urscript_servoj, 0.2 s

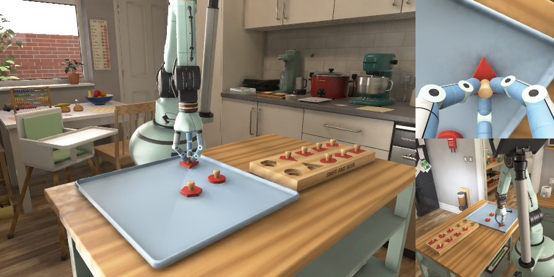R joints 24 11 140 8 23 -116, 267 -128 916, 0 0 -100, 10 100 0, 13, tips 0 -14 146, 13 8 147, -12 7 146. Torso joints 280. Base. Camera 1022 -637 1224, -76 59 -26, 61 79 0
servoj([0.4261, 0.1862, 2.4357, 0.1482, 0.4053, -2.0303])
rq_move(232)
set_thumb([0.000, -0.014, 0.146])
set_index([0.013, 0.008, 0.147])
set_middle([-0.012, 0.007, 0.146])
set_torso([0.280])
set_base([0.000, 0.000, 0.0000])

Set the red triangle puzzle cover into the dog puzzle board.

rq_move(254)
set_thumb([0.000, -0.004, 0.142])
set_index([0.000, 0.000, 0.139])
set_middle([0.001, 0.000, 0.138])
